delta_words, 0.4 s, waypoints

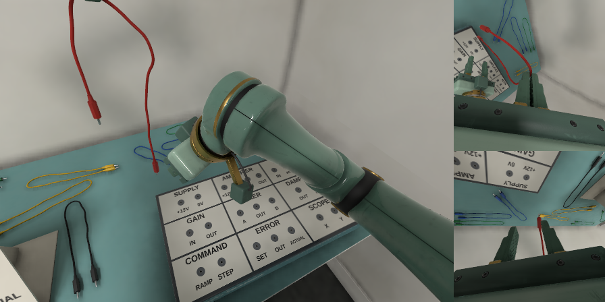R -84 292 256, -49 79 37, -60 -1 -80, 40. L -150 26 280, 6 78 63, 15 -63 76, 2. Base. Head -7 45. Camera 525, 0 71 70, 100 0 0

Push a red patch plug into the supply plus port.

R down 1 tipaway 1 cw 1 L right 0 close 2 B500500500
